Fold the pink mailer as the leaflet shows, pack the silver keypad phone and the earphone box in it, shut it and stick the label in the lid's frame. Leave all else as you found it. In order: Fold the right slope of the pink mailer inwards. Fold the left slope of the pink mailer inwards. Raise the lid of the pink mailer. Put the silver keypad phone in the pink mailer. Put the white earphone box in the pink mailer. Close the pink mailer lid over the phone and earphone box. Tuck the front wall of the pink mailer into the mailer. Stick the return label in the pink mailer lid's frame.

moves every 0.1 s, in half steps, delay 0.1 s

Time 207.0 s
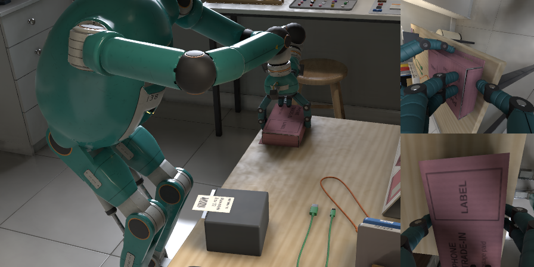C528 R550676581510599497406510533100t500441645i512558647m488558647e493614528 L553674606479564426510577563026t500522645i512479647m488479646e533662712

Rt500500501 L500512500
L500514500
Lm500509498
Li500502499m500510498
Rt500501500
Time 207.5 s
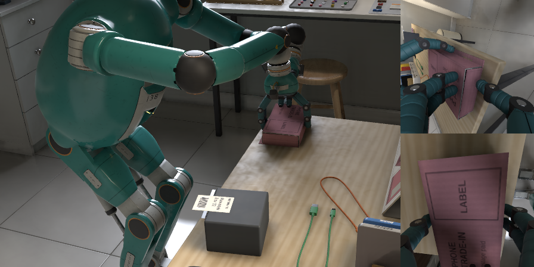C528 R550676581510599497406510532101t500440646i512558647m488558647e493614528 L553675606480563425510577563027t500522645i512478647m488478646e533662712

Lm500511498
hold
Li500503500
L498510500
L498508500m500512498
Rt500502500 L498506500i500503499
L498504502
L500504502m500511498
Rt500501500 L500504502
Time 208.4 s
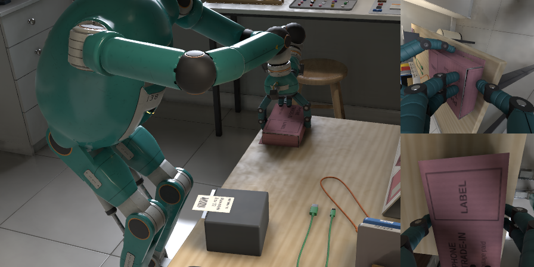C528 R550676581510599497406510532100t500441646i512558647m488558647e493614528 L553674606479564426510577563025t500522645i512480646m488480647e533662712

L500502502i500501500
L500502502i500499500m500510497
L500502502
L500502502m500509497
hold
Lm500508497
L500502500
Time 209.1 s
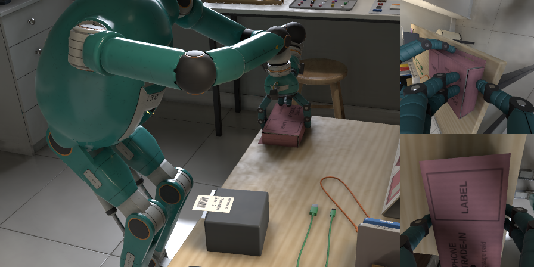C528 R550676581510599497406510532100t500441645i512558647m488558647e493614528 L553674606479564426510576564024t500522645i512480646m488481647e533662712

Lm500506497
Rt500499500
L500502502m500504498
hold
Lm500503499
L500500500
L500496500m500502499
L502494502
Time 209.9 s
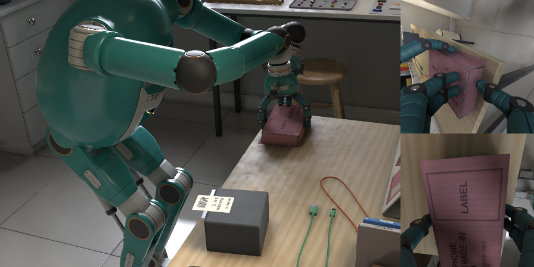C528 R550676581510599497406510532100t500441645i512558647m488558647e493614528 L553674606479565427510576564023t500522645i512480646m488483645e534661712

L502492502m500499500
L502490502m500496501
L502490502m500496502
L502490504
Lm500498501
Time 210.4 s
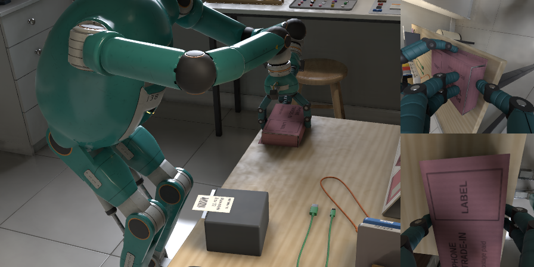C528 R550676581510599497406510532100t500441645i512558647m488558647e493614528 L553671607479565427510576564025t500522645i512480646m488480646e534660713

hold
hold
Rt500494500i500506500m500506500
Rm500507500
Rm500505500
hold
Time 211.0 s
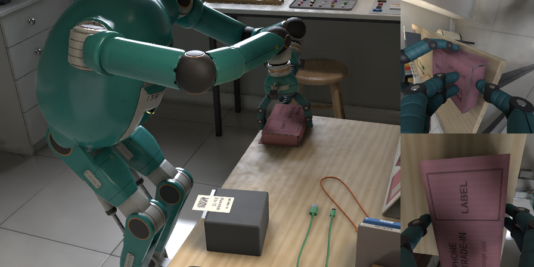C528 R550676581510599497406510533111t500435645i512563647m488563647e493614528 L553671607479565427510576564025t500522645i512480646m488480647e534660713

hold
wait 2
R500496500
R500492500
R500486500
R500478500
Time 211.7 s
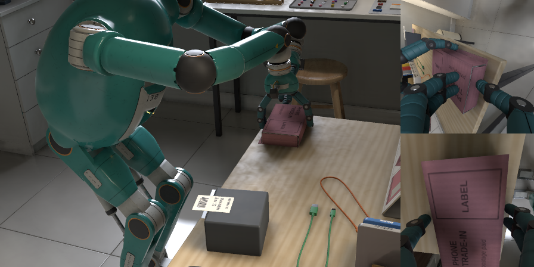C528 R550675581510600497406510533112t500434645i512564647m488564647e493613528 L553671607479565427510576564025t500522645i512480646m488480647e534660713

R500472500
R500466500
R500462500
R500470500
R502486500
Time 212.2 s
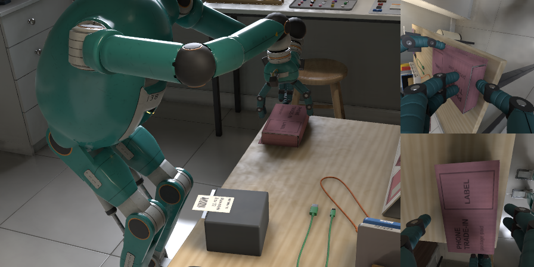C528 R550665581510599497406510532112t500434645i512564647m488564647e493608528 L553671607479565427510576564025t500522645i512480646m488480647e534660713

Re500490502
hold
hold
hold
hold
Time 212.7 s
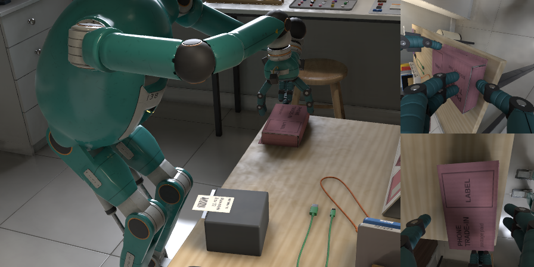C528 R550665581510600497406510532112t500434645i512564647m488564647e493607528 L553671607479565427510576564025t500522645i512480646m488479647e534660713

hold
Re500522500
Re502546500
Re502554504
R500500502e501552508
Re501550510
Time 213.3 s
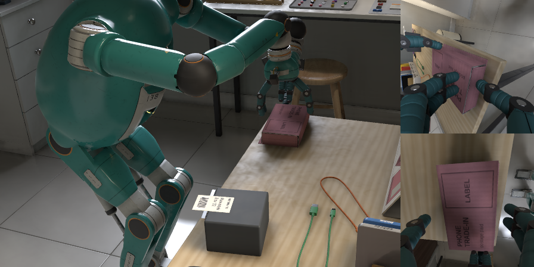C528 R550665581510600497406510533112t500434645i512564647m488564647e493615528 L553671607479565427510576564025t500522645i512480646m488479647e534660713

R498502498t500505500i500497500m500498500e499550510
R496496485504506498500t500513500i500488500m500489500
R489492471508512497500
R479486451514516498500t500509500i500488500m500489500
R474478439520522498500i500488500m500489500
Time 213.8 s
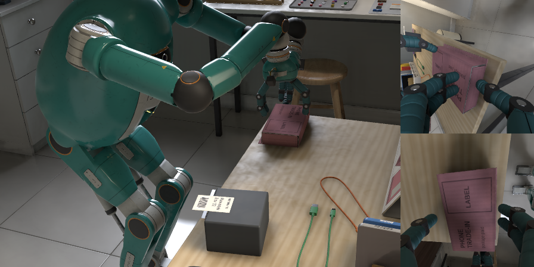C528 R547663575511599503409509540089t500447645i512552647m488553647e488625524 L553671607479565427510576564025t500522645i512480646m488479647e534660713

R473472431524524499500t500504500i500488500m500489500
R473468429524524501500t500505500i500488500m500489500e436494439
R473472431522524500500t500507500i500488500m500489500
R475480437522524498500t500508500i500488500m500488500
R474484441522526498500t500509500i500488500m500488500
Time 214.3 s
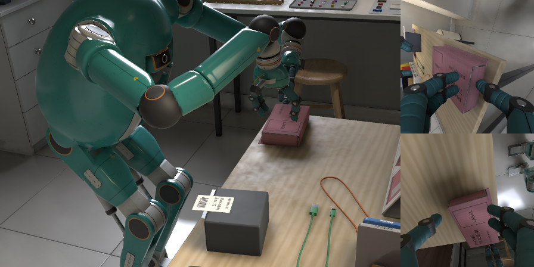C528 R541656558515597520420500560067t500453646i512536647m488539647e474625511 L553671607479565427510576564025t500522645i512480646m488479647e534660713

R470486444524526499500t500509500i500488500m500488500
R471488451524524499500t500511500i500488500m500487500
R473490453522524498500t500512500i500495500m500494500
R473490453522524498500t500512500i500495500m500494500
R471492451522524498500t500512500m500496500e434510481
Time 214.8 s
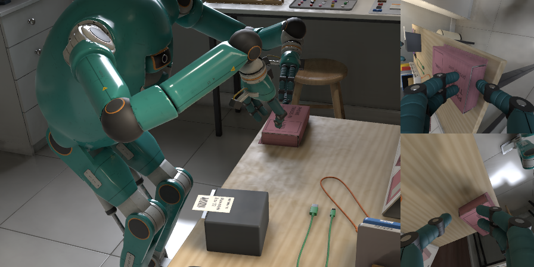C528 R533652543524589538438484577034t500471646i512521647m488523647e452626499 L553671607479565427510576564025t500522645i512480646m488479647e534660713

R471494451522524498500t500502499i500496499m500495499
R471494451524524499500t500502500i500499500m500498500
R471494451524526499500t500503499i500498499m500498499
R469494452522526498500t500509498i500495498m500495498
R469496454522524498500t500501500i500501500m500500499
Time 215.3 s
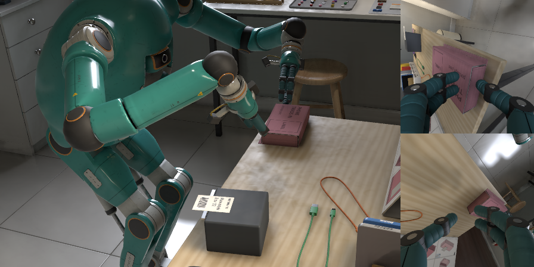C528 R525650529536579549457467584021t500479645i512517646m488518646e433627495 L553671607479565427510576564025t500522645i512480646m488479647e534660713

R469496454524524499500t500503500i500498500m500498500
R469494454522524498500t500499501i500503501m500503501
R468494456522524498500
R466498456522524498500e437496505
R464500458522524498500
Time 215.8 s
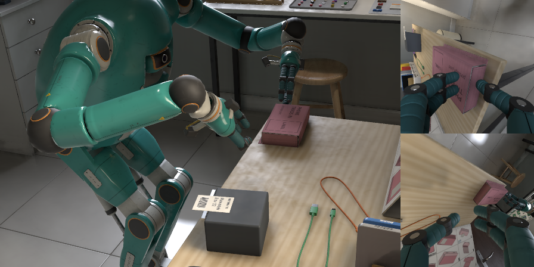C528 R517648518549568555474450583021t500480645i512518646m488518646e418627495 L553671607479565427510576564025t500522645i512480646m488479647e534660713

R464502462524526499500
R463506468524526499500
R461504468522524498500
R461504468522524498500
R461506470522524498500
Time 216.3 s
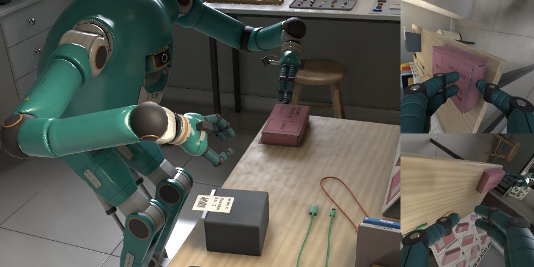C528 R507649508563555555493433574022t500480645i512519646m488519646e402631499 L553671607479565427510576564025t500522645i512480646m488479647e534660713

R461508470524524499500e451524523
R463508470524524499500
R463510472522524498500
R461510472522524498500
R459508469522524498500
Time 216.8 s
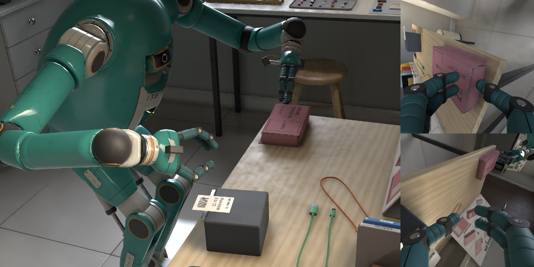C528 R496651500576541549507418557022t500480645i512519646m488519646e389638506 L553671607479565427510576564025t500522645i512480646m488479647e534660713

R457508467522526498500
R459510467522526498500
R461512466522524498500e467514529
R464514464524524499500
R466520460524524499500
